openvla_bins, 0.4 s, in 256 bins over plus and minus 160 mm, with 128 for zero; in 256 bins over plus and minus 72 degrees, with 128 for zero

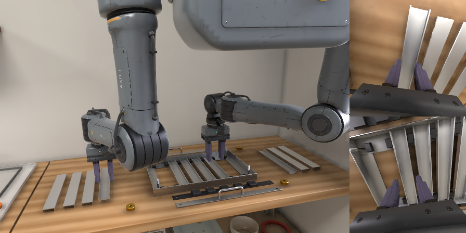R 154 153 968, 3 97 26, -97 9 -22, 40. L -244 212 885, 3 97 26, -97 9 -22, 33. Base. Camera 458, -3 -97 -26

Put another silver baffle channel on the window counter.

130 147 133 128 128 128 109 129 137 131 128 128 128 66 128 128 128
